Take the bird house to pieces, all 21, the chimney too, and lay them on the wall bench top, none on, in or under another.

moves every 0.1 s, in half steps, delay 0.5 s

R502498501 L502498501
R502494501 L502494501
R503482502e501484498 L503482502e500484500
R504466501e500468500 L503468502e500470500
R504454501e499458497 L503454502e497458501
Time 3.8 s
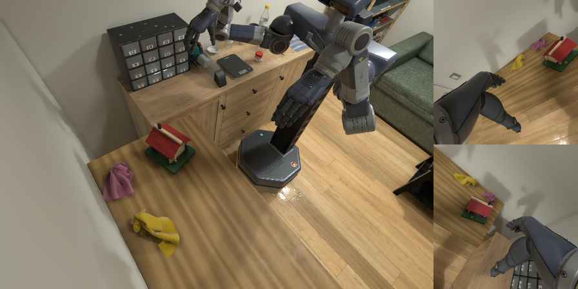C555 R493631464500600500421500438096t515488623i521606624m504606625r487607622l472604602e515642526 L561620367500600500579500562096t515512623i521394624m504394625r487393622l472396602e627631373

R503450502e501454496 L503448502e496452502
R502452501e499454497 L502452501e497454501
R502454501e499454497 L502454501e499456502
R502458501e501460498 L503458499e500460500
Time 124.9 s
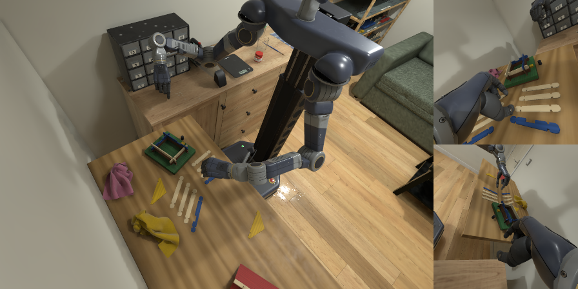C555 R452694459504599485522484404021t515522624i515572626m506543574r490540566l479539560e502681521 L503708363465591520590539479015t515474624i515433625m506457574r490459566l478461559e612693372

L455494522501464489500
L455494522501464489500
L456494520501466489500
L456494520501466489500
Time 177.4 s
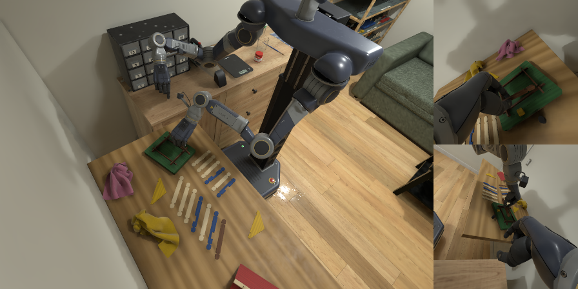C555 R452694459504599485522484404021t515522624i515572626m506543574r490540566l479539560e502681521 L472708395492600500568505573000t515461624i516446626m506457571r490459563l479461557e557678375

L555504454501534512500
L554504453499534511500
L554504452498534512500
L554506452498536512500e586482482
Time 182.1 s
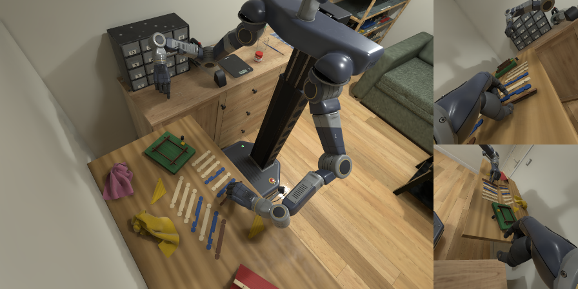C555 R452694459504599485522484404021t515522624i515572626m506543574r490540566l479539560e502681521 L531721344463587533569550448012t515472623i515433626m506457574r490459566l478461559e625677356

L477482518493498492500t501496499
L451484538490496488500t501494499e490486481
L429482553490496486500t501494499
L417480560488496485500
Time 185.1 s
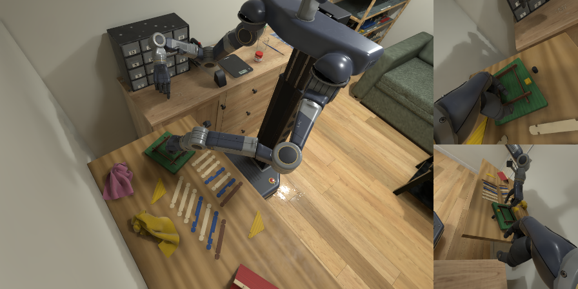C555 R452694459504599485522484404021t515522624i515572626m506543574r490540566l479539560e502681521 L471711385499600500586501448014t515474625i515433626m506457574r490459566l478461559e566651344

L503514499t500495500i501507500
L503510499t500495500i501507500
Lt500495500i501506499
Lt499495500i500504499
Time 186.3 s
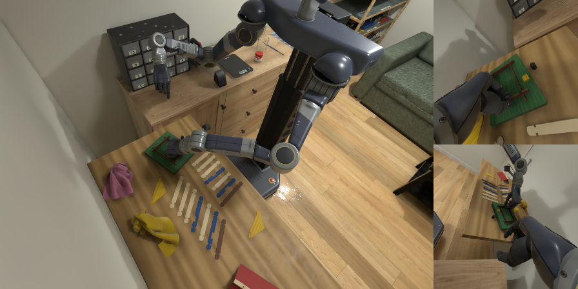C555 R452694459504599485522484404021t515522624i515572626m506543574r490540566l479539560e502681521 L471716385500600499586500448000t515463625i516447626m506456574r490459565l478461559e565654346

L503478499
L502478501e496486495
L502486501e495488497
hold
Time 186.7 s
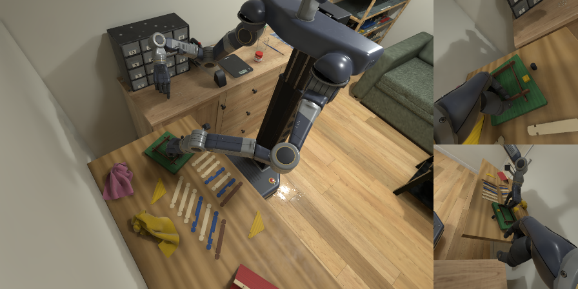C555 R452694459504599485522484404021t515522624i515572626m506543574r490540566l479539560e502681521 L471715385500600499586500448000t515463625i517448625m506456571r490459563l479461557e565653346

hold
Li500503500m500500499r500500499l500499499
L505498498502500501500
L514498490506500505500
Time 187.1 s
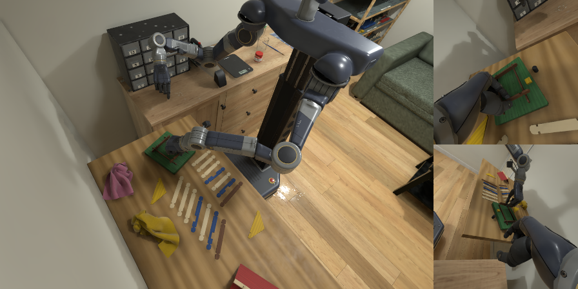C555 R452694459504599485522484404021t515522624i515572626m506543574r490540566l479539560e502681521 L471711384500600499586500448000t515463625i517448625m506456571r490459563l479461557e565651345

L528496481508502511500
L550496465509504514500
L568496452511504513500e593534478
L580498442511504513500e605534485
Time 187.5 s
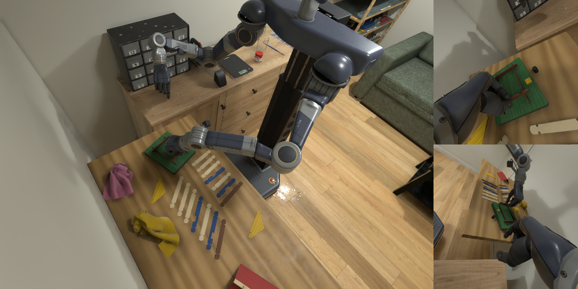C555 R452694459504599485522484404021t515522624i515572626m506543574r490540566l479539560e502681521 L471711385500600500586500448000t515463625i516447626m506456571r490459563l479460557e565650344

L587502437511504513500e610538496
L591504434511504513500e608540509
L591506434510504512500e601540519
L590508436510504512500e590536527
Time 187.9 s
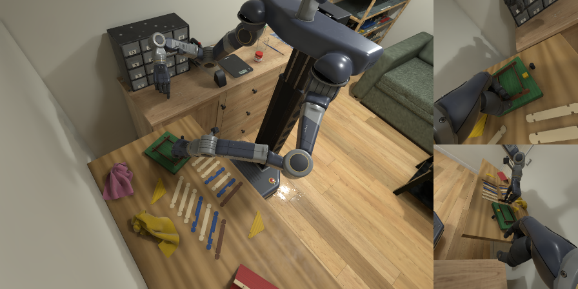C555 R452694459504599485522484404021t515522624i515572626m506543574r490540566l479539560e502681521 L478710379492600506584510447000t515463625i516448626m506456570r490459562l479460556e575655341

L590508436511504510500e578530532
L591510434511504510500e567524532
L590512436511504510500e556520531
L587518437512504511500e542516527
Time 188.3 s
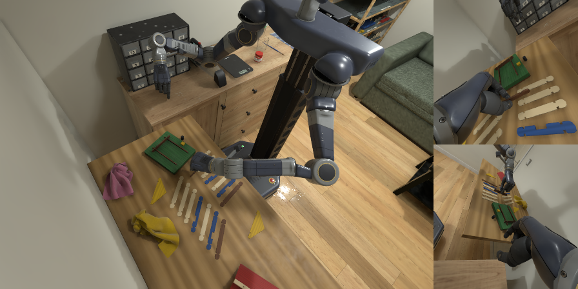C555 R452694459504599485522484404021t515522624i515572626m506543574r490540566l479539560e502681521 L497711365482597514581523446000t515463625i516448626m506457570r490459562l479460556e600663340

L582522441511506513500e527512521
L569528450510506512500e512510515
L553530462511504510500e500508509
L535526476508502506500
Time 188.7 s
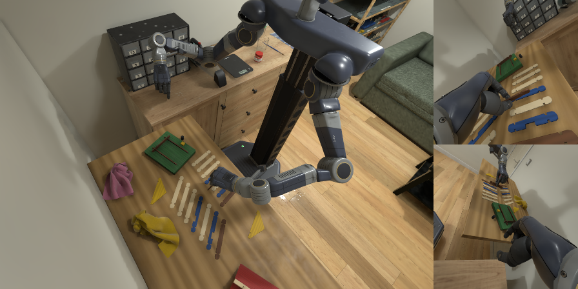C555 R452694459504599485522484404021t515522624i515572626m506543574r490540566l479539560e502681521 L516713351473594522577534446000t515463625i516448626m506457570r490459562l479460556e619671347

L521520486504502505500
L510512494
hold
hold
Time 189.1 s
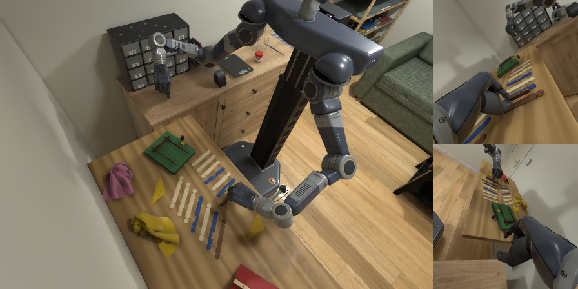C555 R452693459504599485522484404021t515522624i515572626m506543574r490540566l479539560e502681521 L532718340465589530571546447000t515463625i516448626m506457570r490459562l479460556e627674353

hold
hold
hold
L499498502
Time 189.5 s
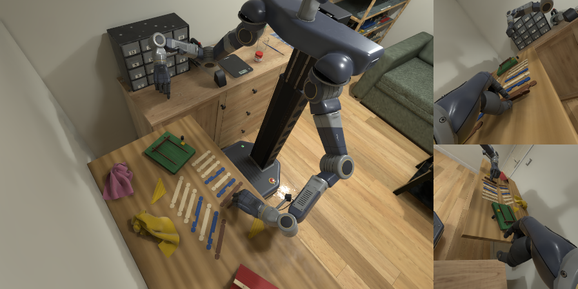C555 R452694459504599485522484404021t515522624i515572626m506543574r490540566l479539560e502681521 L536721337462586533569550448000t515463625i516448626m506457570r490459562l479460556e626675354

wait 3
Lt500498499i500502499
Lt500499500i500501500
L502498501t500502500i500498500
Lt500503500i500497500
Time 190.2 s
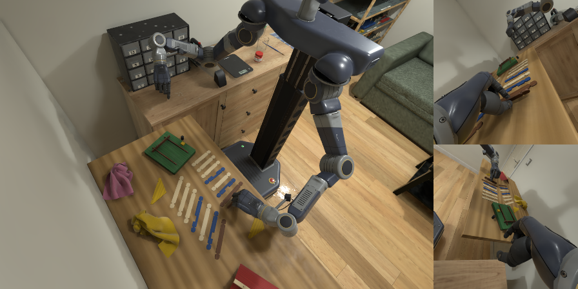C555 R452694459504599485522484404021t515522624i515572626m506543574r490540566l479539560e502681521 L536721337463587533569550448000t515463625i516448626m506457570r490459562l479460556e625675354

Lt500504500i499496500
Lt500507500i498490500m500500501r500500501l500500501
Lt500509500i498487500m500500502r500500502l500500502
Lt500507500i499490500
Lm500500502r500500502
Lt500505500m500500502r500500502
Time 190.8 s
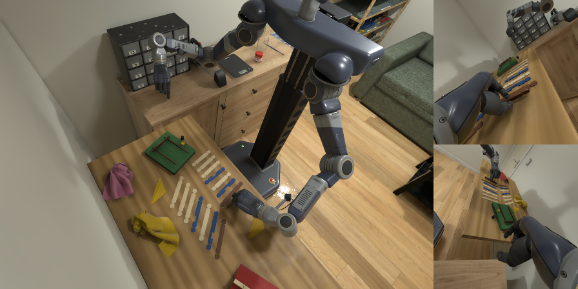C555 R452694459504599485522484404021t515522624i515572626m506543574r490540566l479539560e502681521 L536721337463587533569550448000t515465625i516446626m506457570r490459562l479460556e625675354

Lt500506500l500501501
hold
Lt500506501
hold
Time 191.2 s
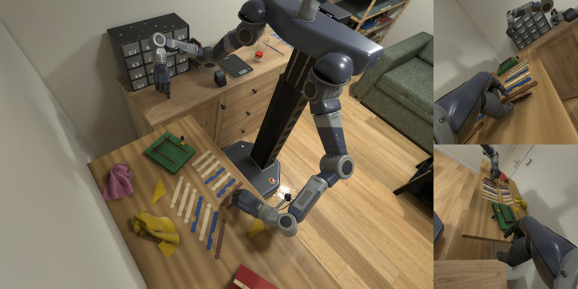C555 R452693459504599485522484404021t515522624i515572626m506543574r490540566l479539560e502681521 L536721337462586533569550448010t515471624i515435626m506456572r490459564l478460558e625675354

L504500500l501500500
L505500498t500506501
L508498497t501506501
L512494495
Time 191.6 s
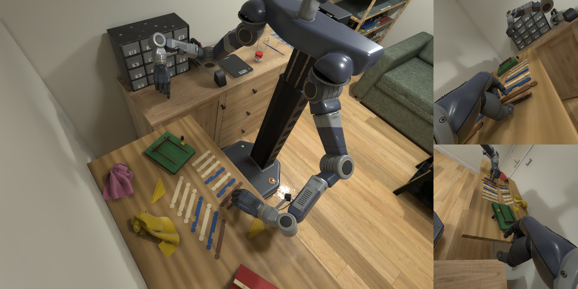C555 R452694459504599485522484404021t515522624i515572626m506543574r490540566l479539560e502681521 L536721337463587533569550448012t515472624i515433626m506456574r490460566l478461559e625675354

L513488493
L514482491t500503501
L501480503496500498500t499498500
L476484519495498493500t499496500
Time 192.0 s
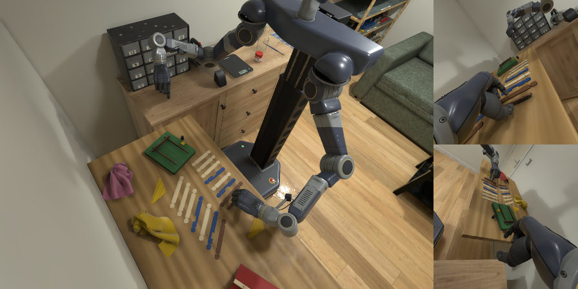C555 R452694459504599485522484404021t515522624i515572626m506543574r490540566l479539560e502681521 L536721336463587533569550448013t515473624i515433626m506456574r490459566l479461559e625675354

L451488538494498490500e493496492
L431486554491498491500e484494487
L420486562491496491500e473494483
L414484566491496491500e462492478
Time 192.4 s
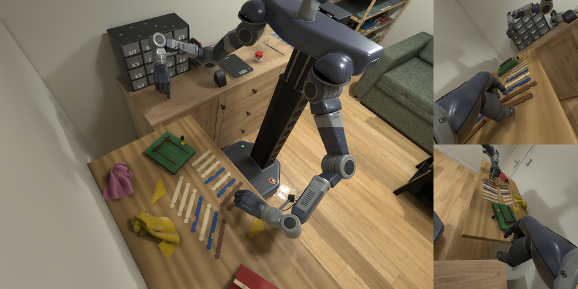C555 R452694459504599485522484404021t515522624i515572626m506543574r490540566l479539560e502681521 L538719335463587533569550448019t516478625i515433626m506456574r490459566l479461559e627674353

L413484567491496491500e449488473
L413486567491496491500e439484470
L411490567491496491500e428480469
L411492566491496491500e415476472
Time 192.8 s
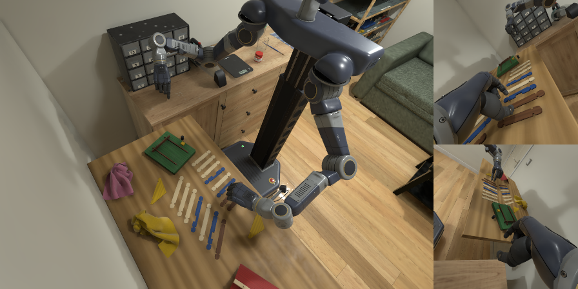C555 R452693459504599485522484404021t515522624i515572626m506543574r490540566l479539560e502681521 L529716342468590528573543446015t515475625i515433626m506456574r490459566l479461559e626673352

L411490566491498491500e406470476
L411490566491498491500e398466483
L411492566491496491500e394464492
L413492567491496491500e390462504
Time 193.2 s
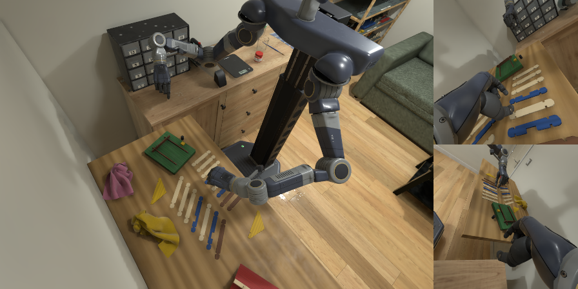C555 R452693459504599485522484404021t515522624i515572626m506543574r490540566l479539560e502681521 L509713356475594522577533446015t515474625i515433626m506456574r490459566l479461559e615670346

L412492565491496491500e385462517
L410492564491496491500e385462530
L412494565491496491500e387464545
L415494564491496491500e391468558
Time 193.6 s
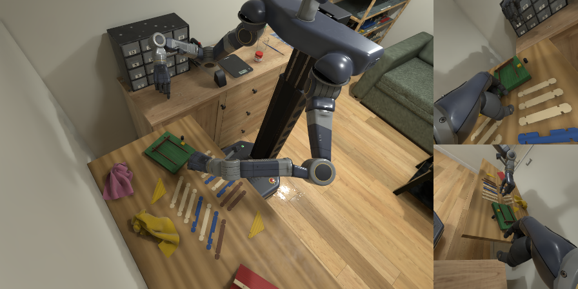C555 R452694459504599485522484404021t515522624i515572626m506543574r490540566l479539560e502681521 L490711370482597515580523445015t515474625i515433626m506456574r490459566l479461559e595664341

L423496557491496491500e402472566
L435500547491496491500e417476569
L452504536492498494500e439482561
L469504525495498497500
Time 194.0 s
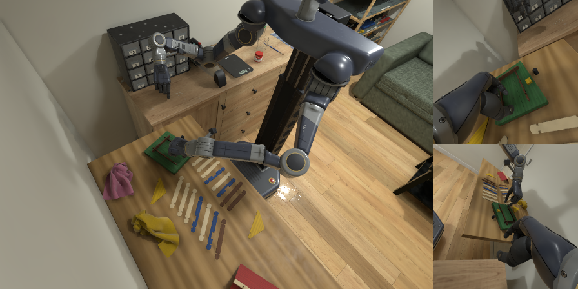C555 R452694459504599485522484404021t515522624i515572626m506543574r490540566l479539560e502681521 L470710385490599509583513446015t515474625i515433626m506456574r490459566l479461559e570655344

L483502511496498498500
hold
hold
hold
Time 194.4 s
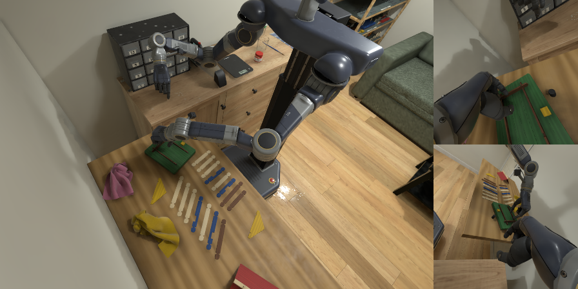C555 R452694459504599485522484404021t515522624i515572626m506543574r490540566l479539560e502681521 L453710397498600502585503448015t515474625i515433626m506456574r490459566l479461559e549649357

hold
hold
hold
L505498498
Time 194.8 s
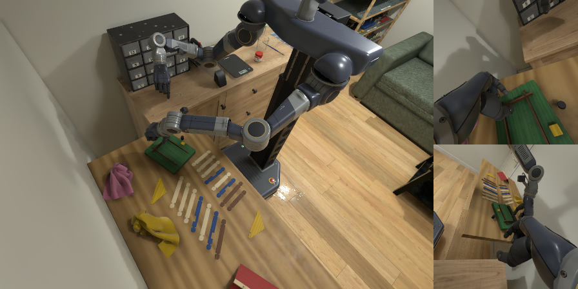C555 R452694459504599485522484404021t515522624i515572626m506543574r490540566l479539560e502681521 L448711401501600500586499448015t515474625i515433626m506456574r490459566l479461559e543647364

hold
hold
L504498500
hold
L504500500t500495500i500506500
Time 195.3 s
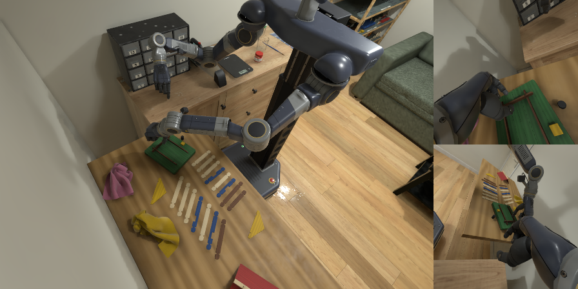C555 R452694459504599485522484404021t515522624i515572626m506543574r490540566l479539560e502681521 L448711401500600500586500448015t515474625i515433626m506456574r490459566l479461559e543647364

L504508500t500494500i500507500
L504514500t500494500i501507500
L504518502t500494499i501508499
L502518501t500494500i501507500
L503514499t500495500i501506500
L504508500t500496500i501506500
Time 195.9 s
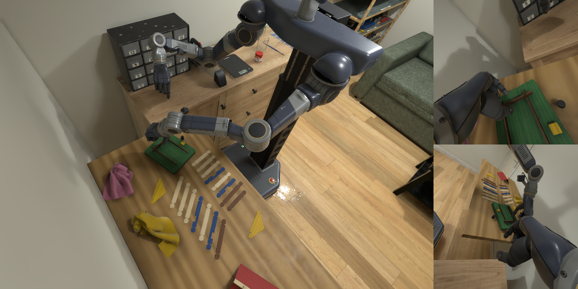C555 R452694459504599485522484404021t515522624i515572626m506543574r490540566l479539560e502681521 L448711400500600500586500448014t515474625i515434626m506456574r490459566l479461559e543647364

Lt500495500
L503500499t500494500i500502500
Lt500496499i500505499
Lm500500498r500500498l500500499
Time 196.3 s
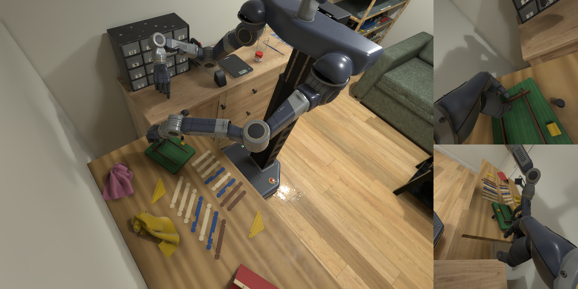C555 R452694459504599485522484404021t515522624i515572626m506543574r490540566l479539560e502681521 L449715401500600500586499448001t515466624i516443626m506456574r490459566l479461559e543649365

Lt501498498r500500497l500500498
Lm500500497
L504494500
L504488500
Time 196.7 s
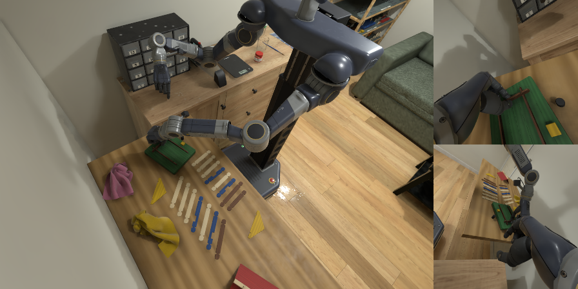C555 R452694459504599485522484404021t515522624i515572626m506543574r490540566l479539560e502681521 L449716401500600500586500448000t515462625i517446626m506456574r490459566l479461559e543650365

L503484499
L503480499
L504478500
L504478500
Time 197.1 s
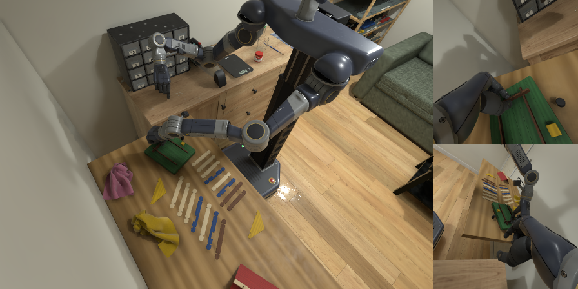C555 R452694459504599485522484404021t515522624i515572626m506543574r490540566l479539560e502681521 L448716401500600500586500448000t515463625i516447626m506456572r490460564l479461558e543650365

L503486499
L503494499
hold
hold
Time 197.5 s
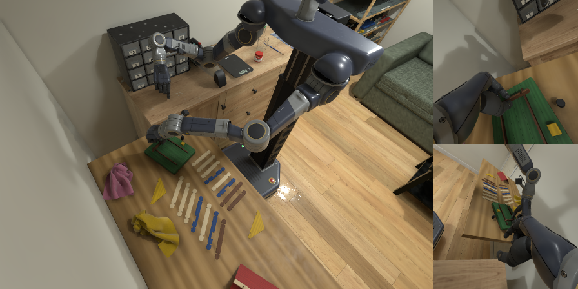C555 R452694459504599485522484404021t515522624i515572626m506543574r490540566l479539560e502681521 L449714401500600500586500448000t515463624i516447626m506456571r490460563l479461557e543649364

L516498490504502505500
L531496480507502508500
L549496462508502511500e554516445
L566498451508502511500e572518436
L581498441509502509500e590526436
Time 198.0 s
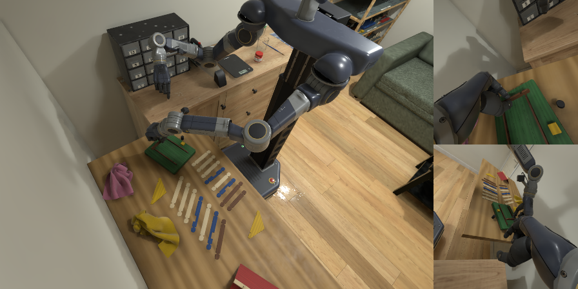C555 R452694459504599485522484404021t515522624i515572626m506543574r490540566l479539560e502681521 L449711401500600500586500448000t515463624i516447626m506456571r490460563l479461557e543648364

L588498435507504508500e600532446
L591498434507504508500e604534457
L591500434509504509500e604534469
L591504434510502507500
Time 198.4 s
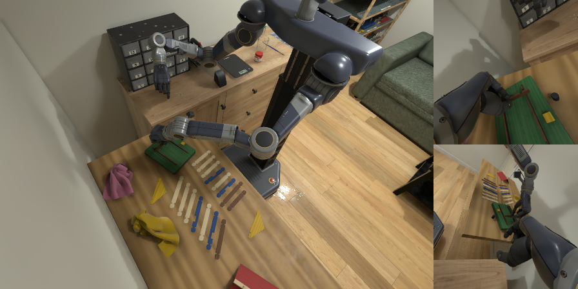C555 R452694459504599485522484404021t515522624i515572626m506543574r490540566l479539560e502681521 L454710396495600504585506447000t515463624i516447626m506456571r490460563l479461557e551650355

L589506434508502506500
L589506434507504508500e599534504
L591506434507504508500e593530512
L591508434508504506500e585528519
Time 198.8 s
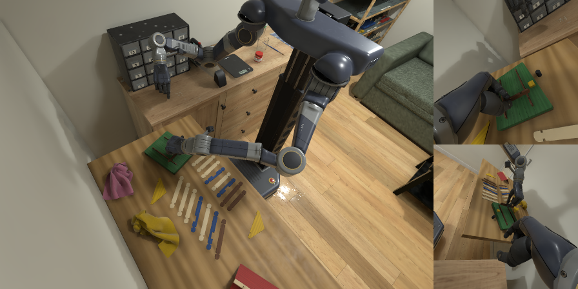C555 R452694459504599485522484404021t515522624i515572626m506543574r490540566l479539560e502681521 L472710383487599509583516446000t515463624i516448626m506456571r490460563l479461557e574657343

L589508434510504507500e576524524
L590508432509504509500e568520524
L590508432507504508500e558514523
L589508434507504508500e547510522
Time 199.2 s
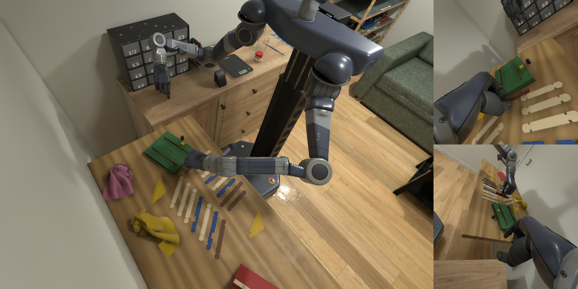C555 R452694459504599485522484404021t515522624i515572626m506543574r490540566l479539560e502681521 L491711368480597515581525446000t515463624i516448626m506456571r490460563l479461557e598665341

L589510434507504508500e538506518
L586516434510504507500e527504514
L582522439510504507500e516502508
L567526449507504508500t500496499m500500499r500500499l500499499e505500503
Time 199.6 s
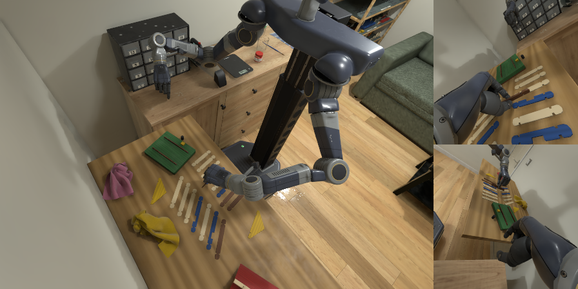C555 R452694459504599485522484404021t515522624i515572626m506543574r490540566l479539560e502681521 L510712354474594521577534446000t515463624i516448626m506456571r490460563l479461557e616670346

L552528462507502508500e496500500
L536522474506502505500
L524516485503502504500
L512510495
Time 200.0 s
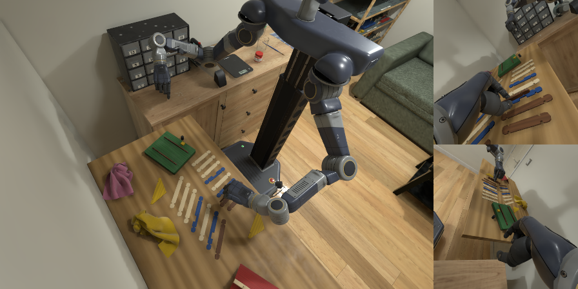C555 R452694459504599485522484404021t515522624i515572626m506543574r490540566l479539560e502681521 L529715339468591527574542447000t515463624i516448626m506456571r490460563l479461557e626672351

hold
hold
hold
hold
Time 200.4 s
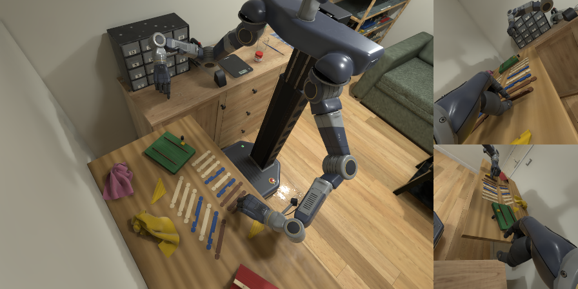C555 R452693459504599485522484404021t515522624i515572626m506543574r490540566l479539560e502680521 L541720330463587533570549448000t515463624i516447626m506456570r490460562l478460556e626673352

L500498500
hold
L499498502
hold
hold
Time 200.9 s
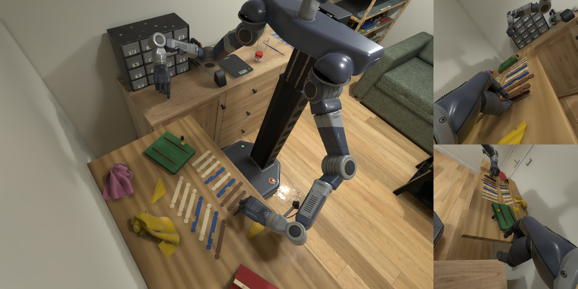C555 R452694459504599485522484404021t515522624i515572626m506543574r490540566l479539560e502681521 L542721330462587533569550448000t515463624i516447626m506456570r490460562l478460556e626673352

hold
Lt500498500i500502500
Lt500499500i500501500
L503498499t500502500i500499500
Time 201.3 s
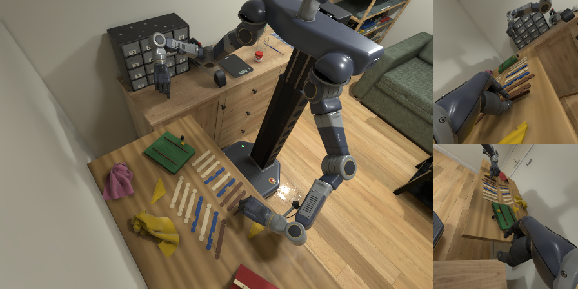C555 R452694459504599485522484404021t515522624i515572626m506543574r490540566l479539560e502681521 L542721329463587533569550448000t515463624i516447626m506456570r490460562l478460556e625673351

Lt500503500i499497500
L502498501t500504500i499495500
Lt500508500i499489500m500500501r500500501l500500501
Lt501509500i499487500m500500503r500500502
Lt500507500m500500502l500500502
Lt500507500m500500502r500500502
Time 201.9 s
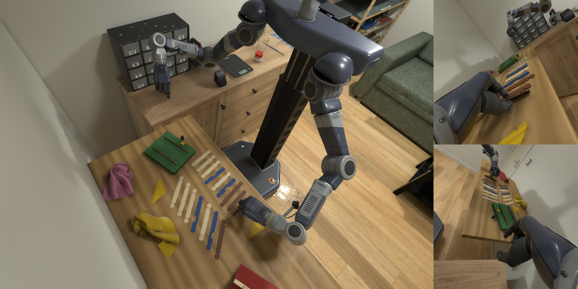C555 R452694459504599485522484404021t515522624i515572626m506543574r490540566l479539560e502681521 L542721329463587533569550448000t515464625i516447626m506456570r490460562l478460556e625673351

Lt500506500m500500502r500500502
Lt500506500
Lt500506501l501501501
Lt500506501
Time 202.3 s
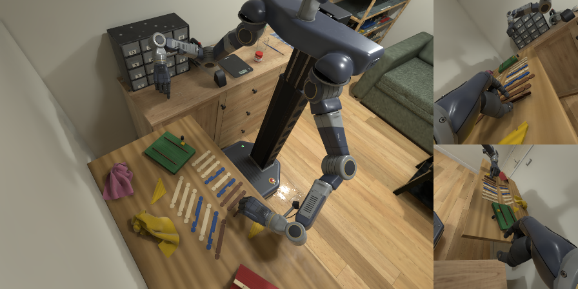C555 R452693459504599485522484404021t515522624i515572626m506543574r490540566l479539560e502681521 L542721329462587533569550448007t515469624i515438626m506456571r490460563l478460557e625673351

L505500498t500506501i500501499
L509498496t500507501
L510494494
L513490493t500506501
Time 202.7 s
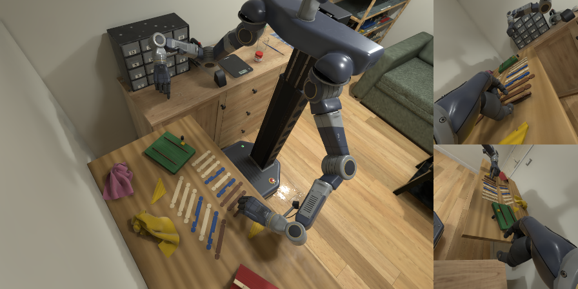C555 R452694459504599485522484404021t515522624i515572626m506543574r490540566l479539560e502681521 L542721329462587533569550448013t515472623i515432626m507456574r490460566l478460558e625673351

L513482493t500504501
L511472497t500498500
L510462503t500495500
L511448506e522484496
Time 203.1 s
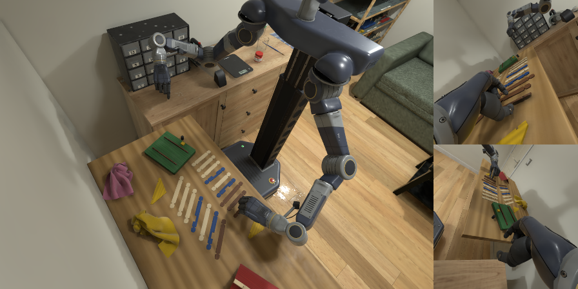C555 R452694459504599485522484404021t515522624i515572626m506543574r490540566l479539560e502681521 L543721329463587533569550448014t515474624i515433625m507456574r490460566l479461559e626673351

L511430508e528478494
L514420512e529478497
L517418511e528478499
L517426511e523480499
